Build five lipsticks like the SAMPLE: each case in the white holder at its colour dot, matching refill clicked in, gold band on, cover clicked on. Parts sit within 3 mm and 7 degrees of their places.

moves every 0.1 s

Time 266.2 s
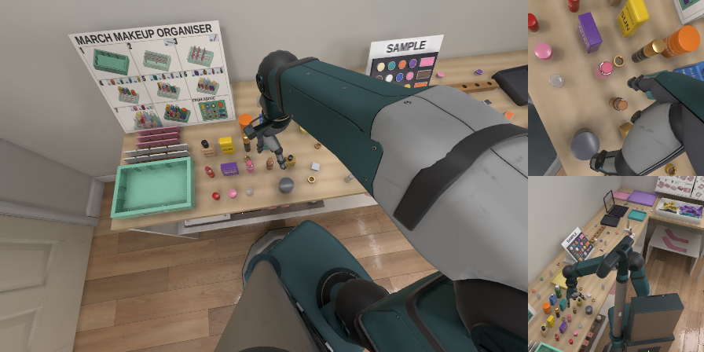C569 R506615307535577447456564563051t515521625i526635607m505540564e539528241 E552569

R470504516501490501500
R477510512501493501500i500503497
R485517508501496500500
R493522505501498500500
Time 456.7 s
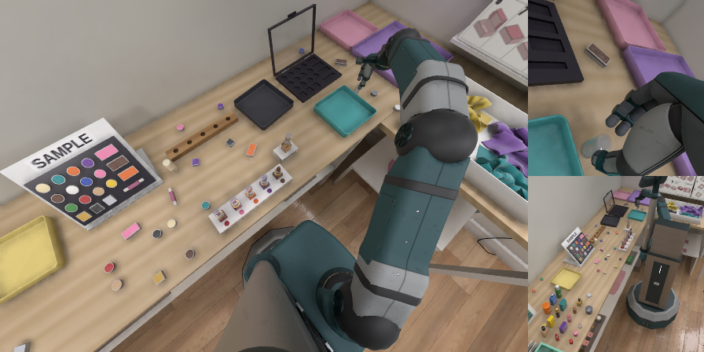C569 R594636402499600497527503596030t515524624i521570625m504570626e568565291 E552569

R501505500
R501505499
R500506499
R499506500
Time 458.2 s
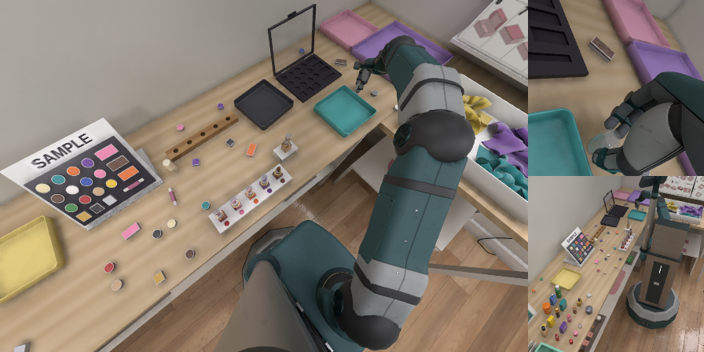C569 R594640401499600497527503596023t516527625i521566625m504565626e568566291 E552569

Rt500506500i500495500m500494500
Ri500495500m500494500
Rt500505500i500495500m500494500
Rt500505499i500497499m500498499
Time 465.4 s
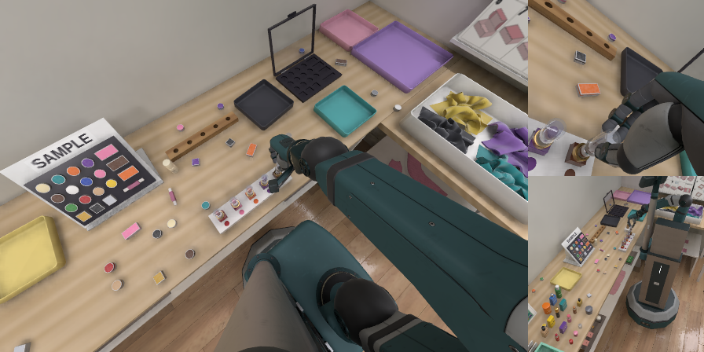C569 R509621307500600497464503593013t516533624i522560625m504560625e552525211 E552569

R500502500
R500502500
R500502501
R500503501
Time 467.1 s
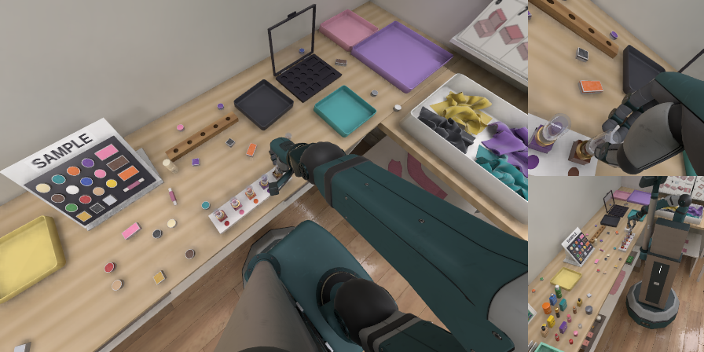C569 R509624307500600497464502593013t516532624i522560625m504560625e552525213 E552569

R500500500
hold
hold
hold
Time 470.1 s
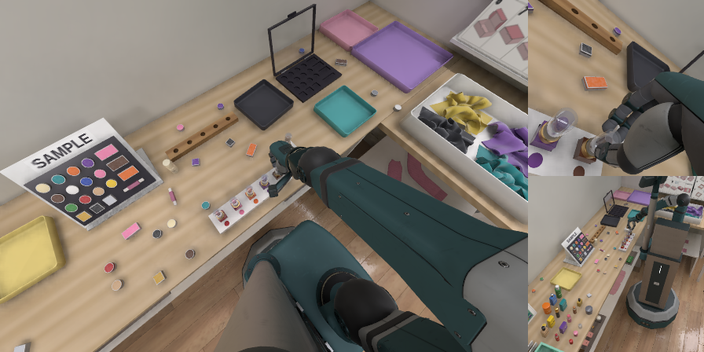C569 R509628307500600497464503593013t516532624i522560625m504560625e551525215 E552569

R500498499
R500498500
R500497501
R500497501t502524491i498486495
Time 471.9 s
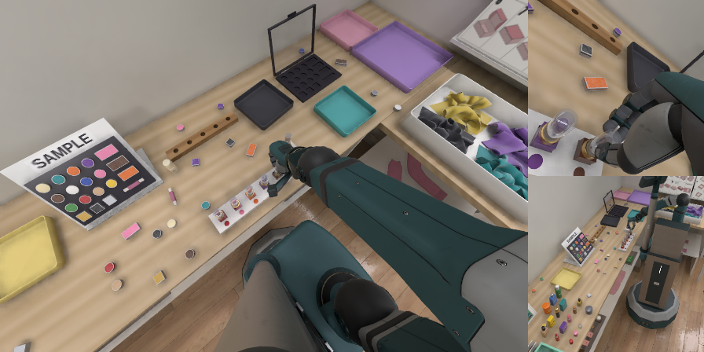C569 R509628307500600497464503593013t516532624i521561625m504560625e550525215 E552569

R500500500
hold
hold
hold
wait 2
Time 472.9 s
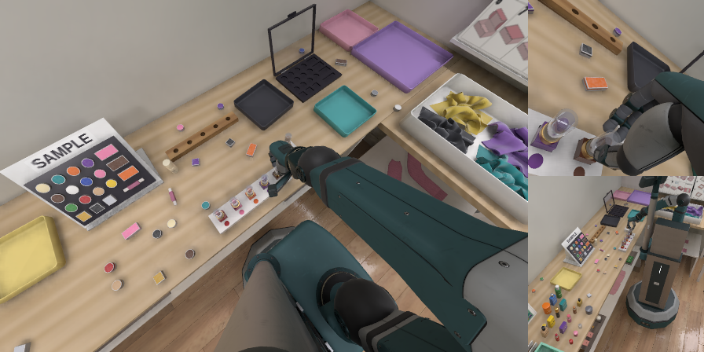C569 R509628307500600497464503593017t516530624i521562625m504561625e550525215 E552569

Rt500491500i500511500m500510500
Rt500490500i500513500m500512500
Rt500493500i500507500m500508500
Rt500498500
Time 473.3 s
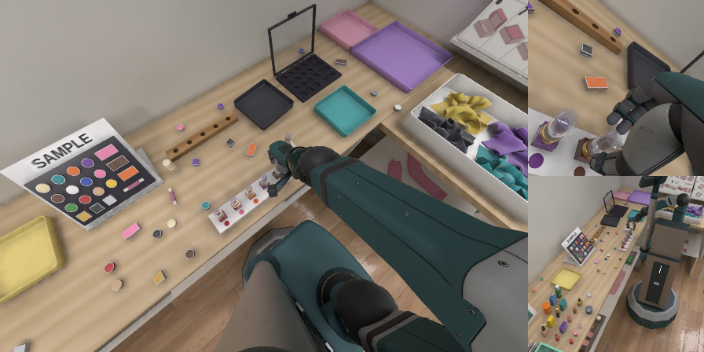C569 R509628307500600497464503593037t515521625i521573625m504573625e550525215 E552569

hold
Ri500499500
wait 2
R501497500t500488500i500512500m500511500
R501493499t500476500i500524500m500519501
R501488499t500473500i500529500m500529501
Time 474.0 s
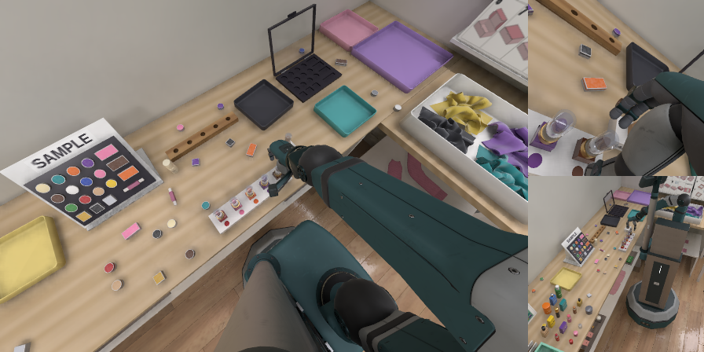C569 R509626307500600497464503593068t515505625i521590626m504587626e551525214 E552569

R500484499t500480499m500524499
R500480500t500487498
R500477501i500503499
R501473501498500499500
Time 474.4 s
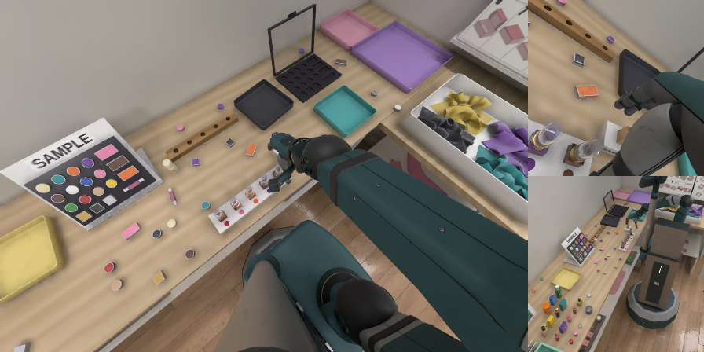C569 R509617307500600497464503593096t515488623i521604625m504606625e553526210 E552569

R503470502497500498500
R508469505496502498500
R514470507495504498500
R517474509495505498500
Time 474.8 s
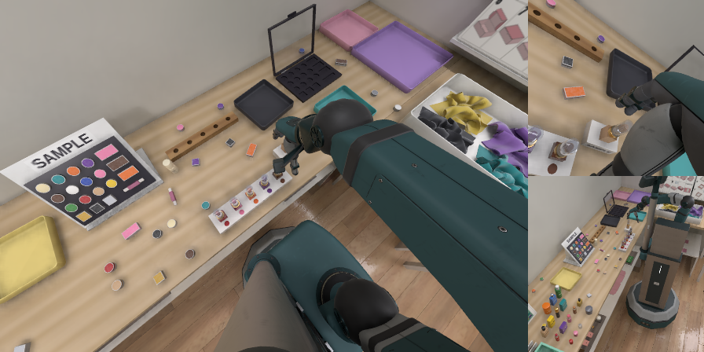C569 R513604309503600491468510594096t515488623i521605624m504606625e553526207 E552569

R518478509496505498500
R517481508496505499500
R515484507497505499500
R513487507497504499500
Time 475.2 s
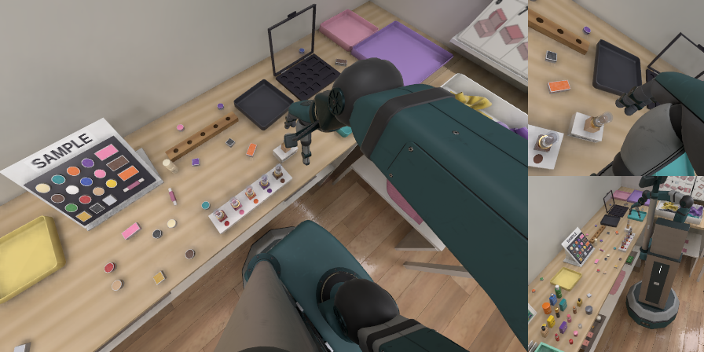C569 R519597311504599485475515596096t515488623i521605624m504606625e552526208 E552569

R511489506498503499500
R507492504
R504495502499501500500
hold
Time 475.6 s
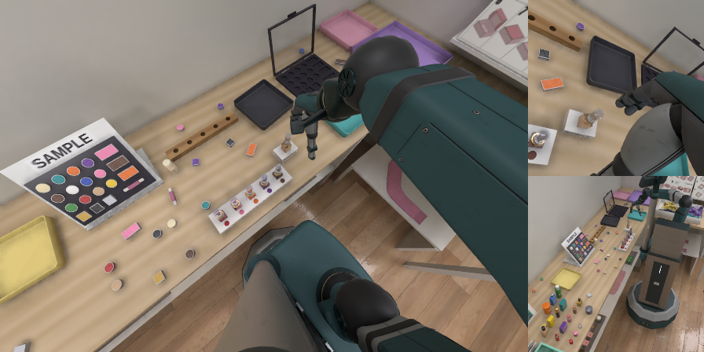C569 R522594313504598483477517596096t515488623i521605624m504606625e551526209 E552569

hold
hold
hold
hold
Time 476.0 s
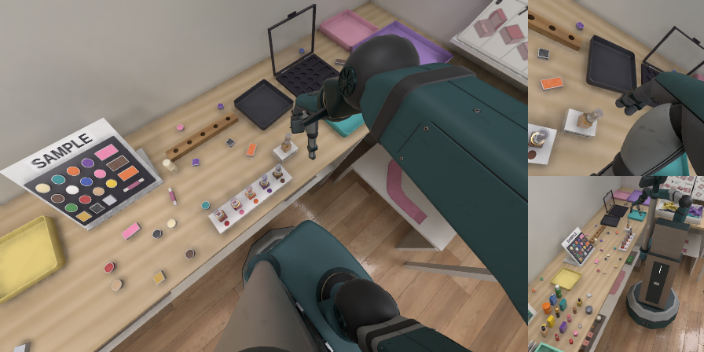C569 R522594313504598483477517596096t515488623i521605624m504606625e551525210 E552569

hold
hold
hold
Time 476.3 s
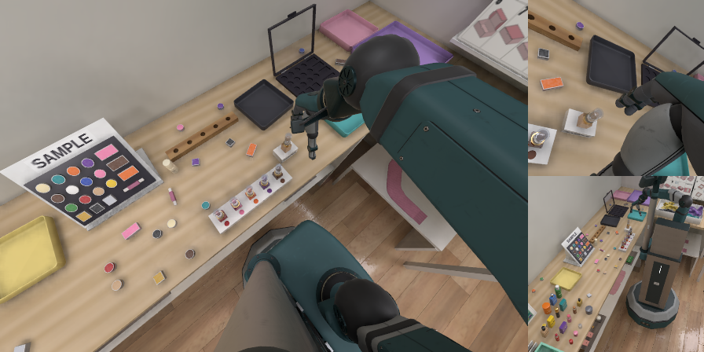C569 R522594313504598483477517596096t515488623i521605624m504606625e551525210 E552569

hold
hold
hold
hold
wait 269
done
